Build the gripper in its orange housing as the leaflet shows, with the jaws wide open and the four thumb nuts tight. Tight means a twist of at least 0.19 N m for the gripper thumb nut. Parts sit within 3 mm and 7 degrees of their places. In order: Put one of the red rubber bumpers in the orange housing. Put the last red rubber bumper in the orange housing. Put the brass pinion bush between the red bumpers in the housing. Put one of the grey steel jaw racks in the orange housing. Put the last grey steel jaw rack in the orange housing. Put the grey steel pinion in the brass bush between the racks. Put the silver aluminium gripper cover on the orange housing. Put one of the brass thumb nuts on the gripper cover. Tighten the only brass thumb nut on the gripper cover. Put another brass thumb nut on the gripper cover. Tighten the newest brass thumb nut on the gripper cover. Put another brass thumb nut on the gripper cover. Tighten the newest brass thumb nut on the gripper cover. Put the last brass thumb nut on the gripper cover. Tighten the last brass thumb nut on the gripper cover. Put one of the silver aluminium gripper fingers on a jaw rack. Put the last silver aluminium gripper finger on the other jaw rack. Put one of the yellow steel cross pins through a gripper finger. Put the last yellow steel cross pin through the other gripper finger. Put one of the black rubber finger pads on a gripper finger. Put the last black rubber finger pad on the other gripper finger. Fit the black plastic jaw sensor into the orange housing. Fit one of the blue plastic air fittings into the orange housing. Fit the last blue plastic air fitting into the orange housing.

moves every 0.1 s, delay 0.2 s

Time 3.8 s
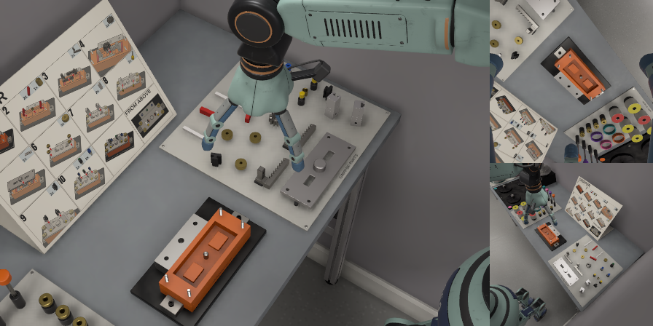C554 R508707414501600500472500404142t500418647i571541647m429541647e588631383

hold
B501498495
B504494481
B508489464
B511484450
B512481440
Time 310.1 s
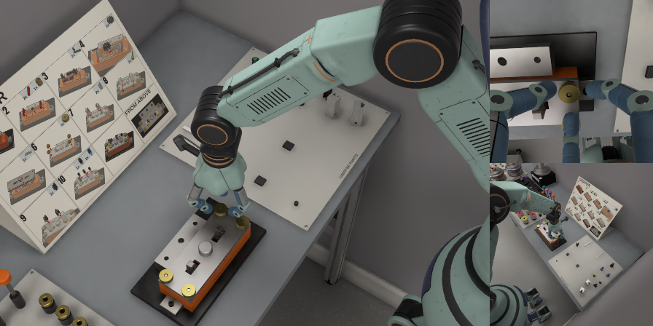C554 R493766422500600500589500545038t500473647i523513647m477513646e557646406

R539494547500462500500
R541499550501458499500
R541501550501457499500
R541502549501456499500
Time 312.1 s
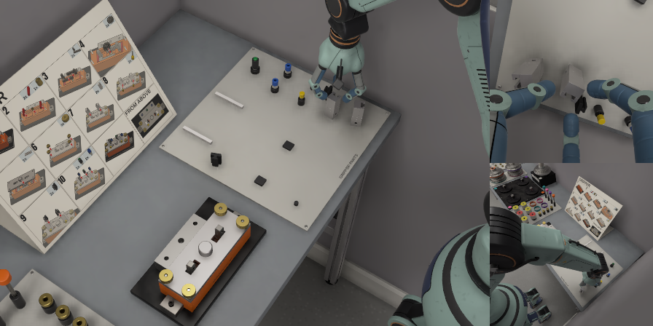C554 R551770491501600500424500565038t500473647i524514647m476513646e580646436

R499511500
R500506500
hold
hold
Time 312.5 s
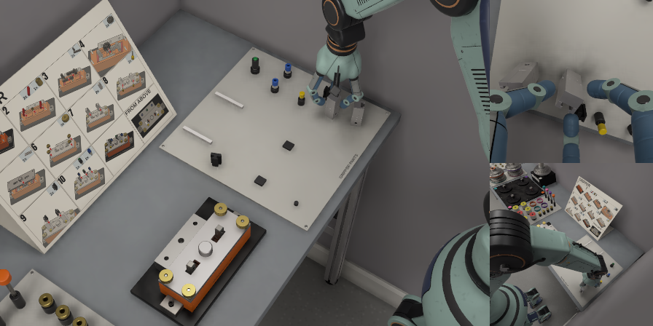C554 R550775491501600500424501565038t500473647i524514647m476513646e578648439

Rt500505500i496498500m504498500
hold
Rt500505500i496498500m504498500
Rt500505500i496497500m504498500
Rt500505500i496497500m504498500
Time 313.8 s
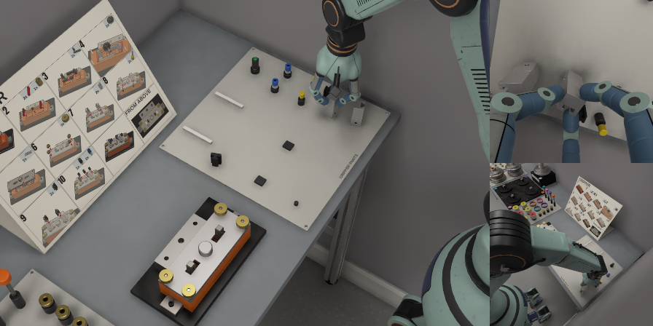C554 R550775491501600500424501565021t500483646i517509646m483509646e578648439

hold
R500492500
R500482499
R497469495
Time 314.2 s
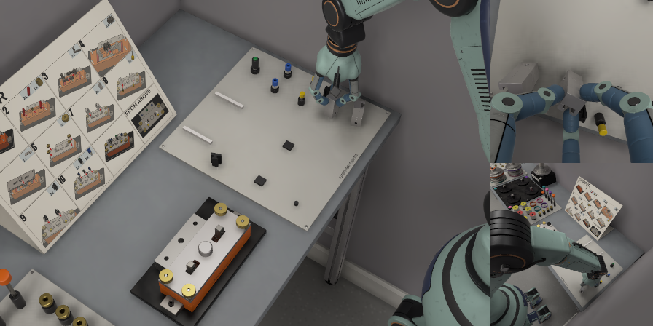C554 R550773491501600500424501565021t500483646i517509646m483509646e578648438

R492460489
R483459476499499500500
R474465463499498500500
R467478455500498500500
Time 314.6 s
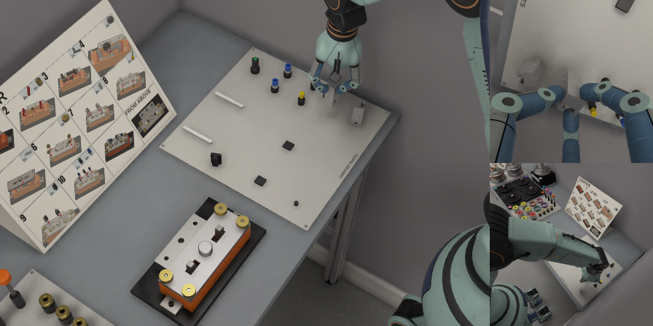C554 R546758486500600500423500564021t500483646i517509646m483509646e582640428

R464490450499498500500
R463496448
R463498448499499500500
R463499448499498501500
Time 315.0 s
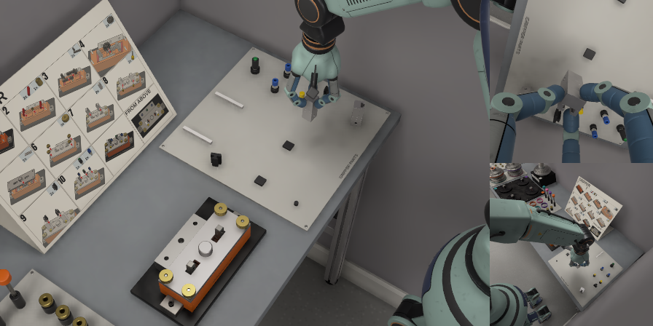C554 R532752465501600500422501562021t500483646i517509646m483509646e581636416

R463499448499498501500
R462499447499498500500
R462499447499498500500i491497496m509498497
R462499447499498501500
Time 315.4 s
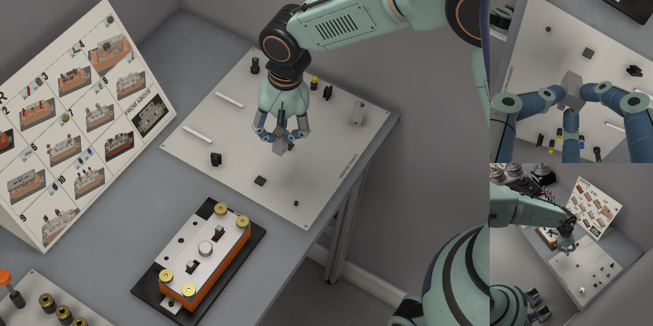C554 R518751445501600500420500560021t500483646i517509646m483509646e578635411

R463499448
R463499448499499500500
R462499448499498500500
R462500448
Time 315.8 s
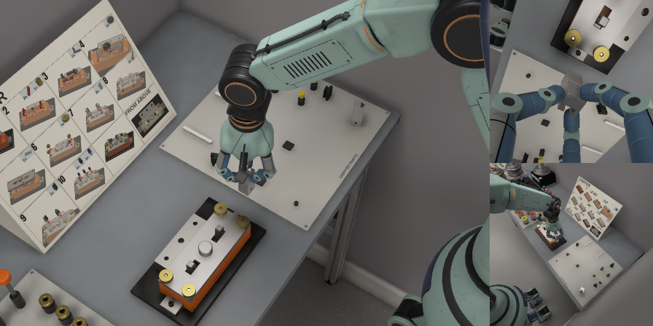C554 R500750420501600500419501558021t500483646i517509646m483510646e569638403

R463500448499499501500
R466501452499499501500
R470504457
R481510473499499501500
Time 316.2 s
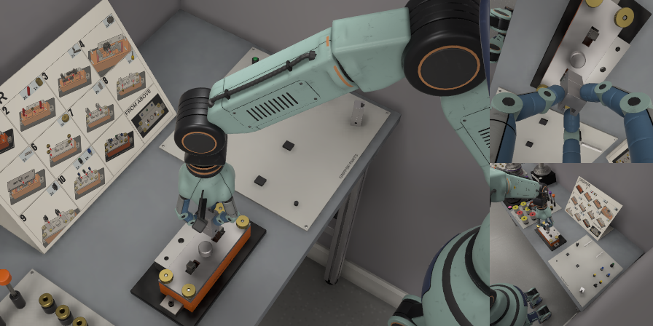C554 R484750398501600500417501556021t500483646i517509646m483510646e558644396

R490514487
R497510496t500504498i490498496m509497496
hold
hold
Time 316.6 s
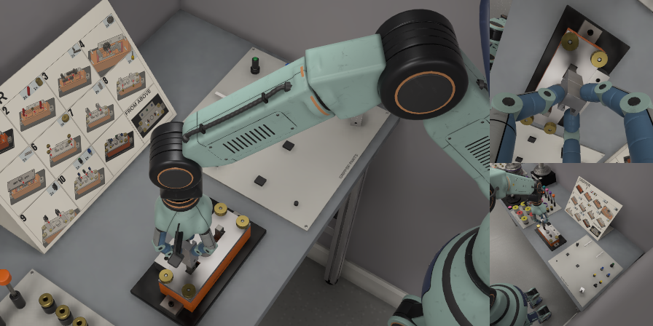C554 R478754390501600500417501556021t500484646i517509646m483510646e553648393

hold
R500501501
R500502500501500500500
R501503499502500501500
R501503499502500501500
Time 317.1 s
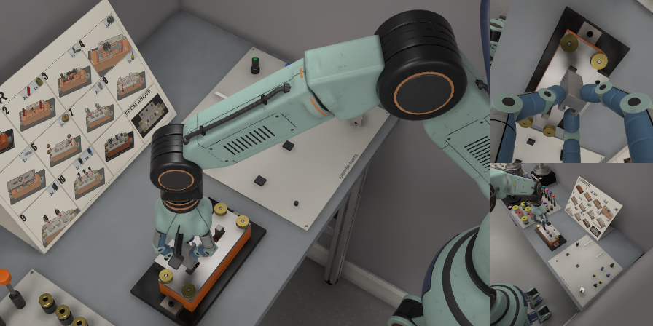C554 R478755390500600500417500556021t500484646i516510646m483510646e553648393

R501503499
R500504500501500501500
R500505500t500502499i491497496
R500505500
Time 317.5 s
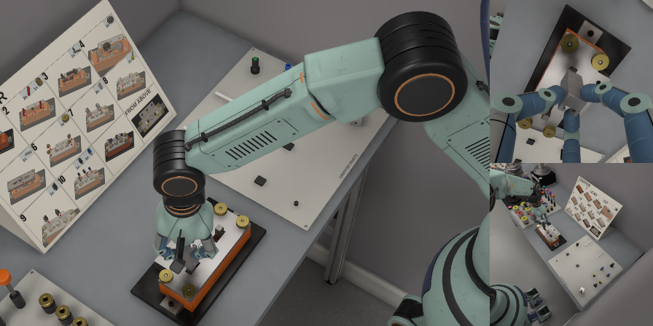C554 R479756390499600502417498556021t500484646i516510646m483510646e553648392

R500505500
R500504500
R500505500
R500505500m510497496
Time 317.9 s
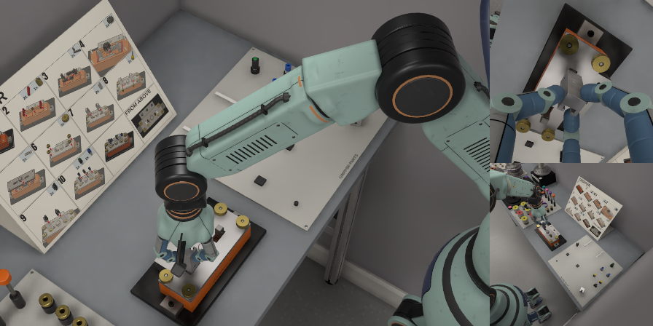C554 R478758390499600502417497556021t500483646i517510646m483510646e552648392

R500505500
R500505500
R500504499
R498501497
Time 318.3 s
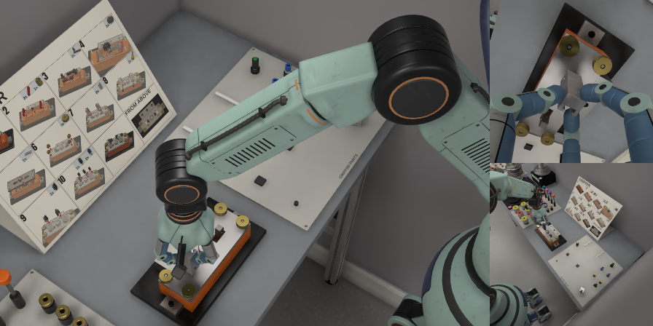C554 R479761390499600502417497556021t500483646i517510646m483510646e551649392

hold
R499500498
Ri490498496
hold
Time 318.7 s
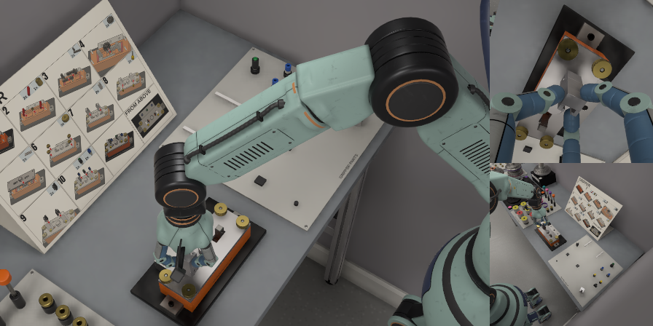C554 R478761389499600503417497556021t500483646i517510646m483510646e551649392

hold
Rt500501499i495499498m505499498
Rt500499500i500499500m501500500
Rt500498500i502501500m498501500
Rt500496500i503502500m497502500
Rt500493500i505504500m495503500
Rt500493501m495503500
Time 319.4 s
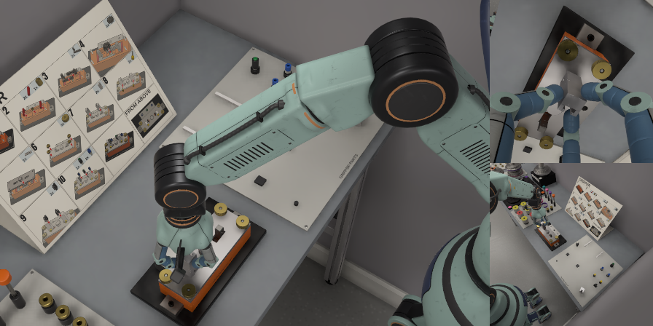C554 R478761389499600502417497556026t500481646i519510646m481511646e551649392

Ri503502500
Rm499500500
hold
hold
R500492501500501500500t500498500i501500500m500501500
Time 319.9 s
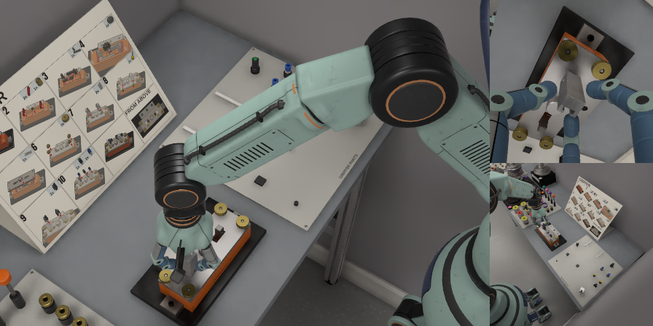C554 R478761389499600502417497556037t500474647i523513646m476513646e551649392

R502483504500502500500m500501500
R512479514500505500500t500499500
R524480526500508500500
R533486538499511500500
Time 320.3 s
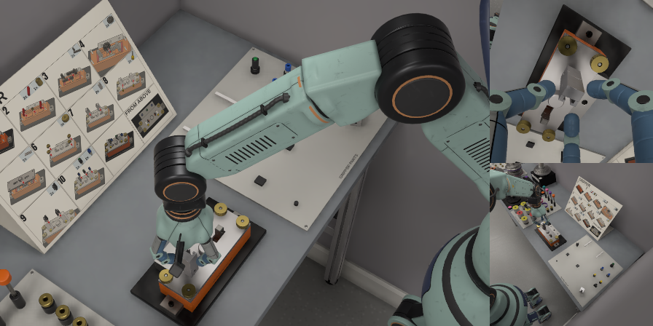C554 R480755391499600503419497559038t500472647i523513646m477514646e555646393

R539495545499513499500
R542500548500514499500
R543501549500515500500
R543501549500516500500
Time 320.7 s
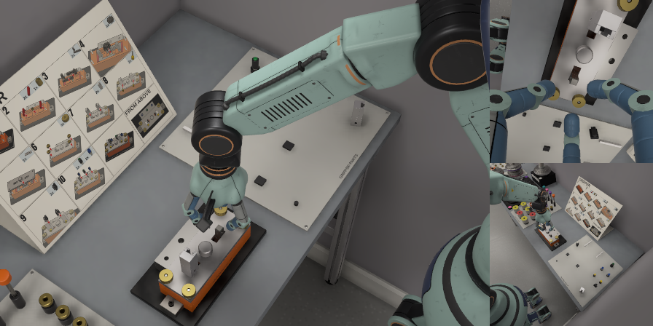C554 R496752409499600501431498573038t500473647i524513646m477514646e567638400

R543501548500516499500
R542502548500517499500
R542502548500518499500
R543502549500518499500
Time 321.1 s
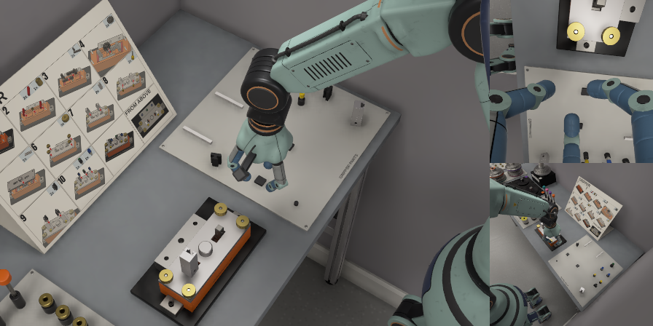C554 R515753431499600501451499587038t500473647i524513646m477514646e578634405

R544502549500518499500
R542501549500518499500
R542501549501517499500
R542502549501516499500
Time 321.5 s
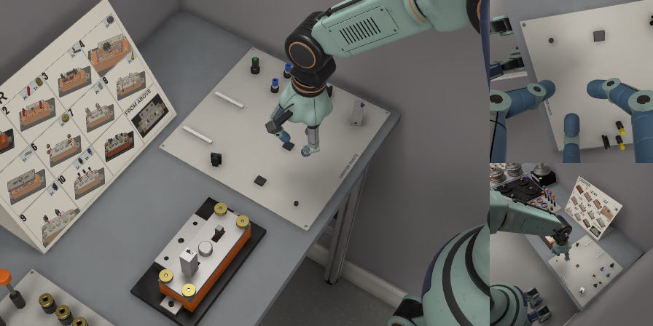C554 R534753451499600500477500597038t500473647i524513646m477514647e584633410

R543503550501516499500
R542506549500516499500
R540511546500515499500
R535522540501514499500
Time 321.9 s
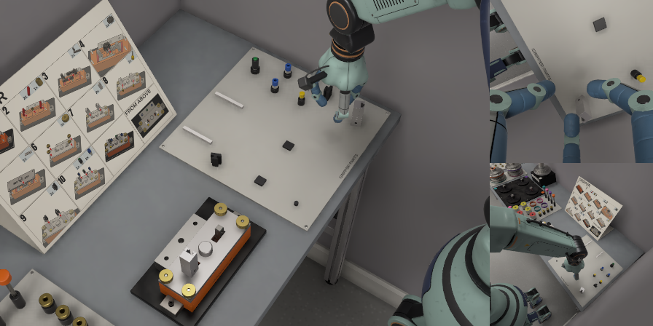C554 R552754472499600499501501600038t500473647i524513646m477514647e588634418

R526531530501511499500
R514531517501507499500
R504524507501504499500
R501513501
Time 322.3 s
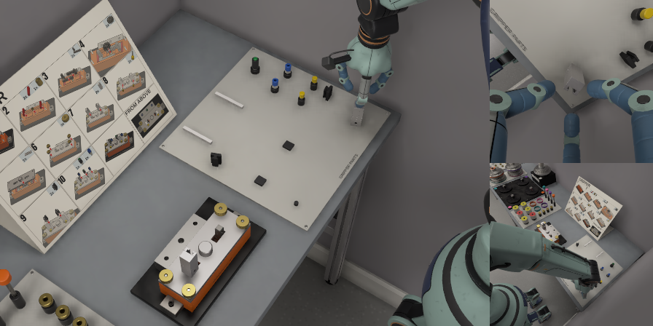C554 R564766485499600499518501598038t500473647i524513646m477514647e587640430

R500504500
hold
hold
R499507500
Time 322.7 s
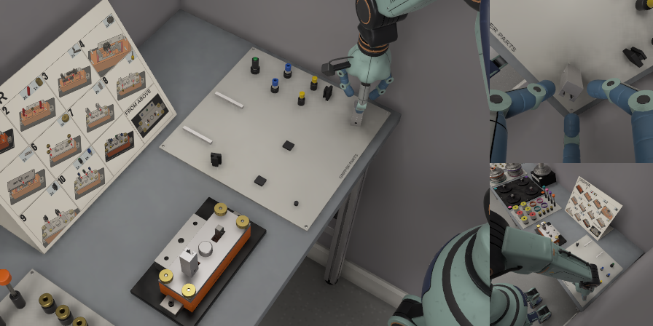C554 R564769485500600500519500598038t500473647i524513646m477514647e586641432

R500513500
R500514500
R500511500
R500506500
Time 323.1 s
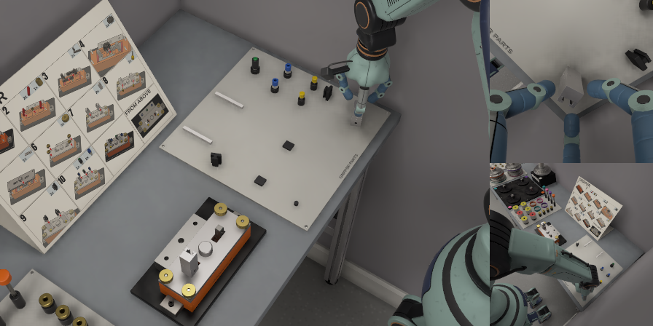C554 R564773485500600500519500598038t500473647i524513646m477514647e585643434

hold
R500501500
hold
hold
